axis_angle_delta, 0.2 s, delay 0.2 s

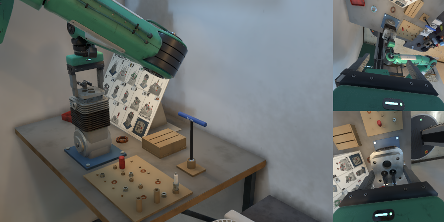R 396 -95 232, 0 0 -100, -97 25 0, 82. L 604 -61 558, -55 -7 -83, -1 -100 9, 110. Base. Camera -347 -987 610, 74 56 -38, 60 -80 -1

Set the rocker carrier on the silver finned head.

right position: -0.1 -0.1 -1.1; gripper: 7.7
left position: 0.0 0.0 0.0
base: 0.0 0.0 0.0
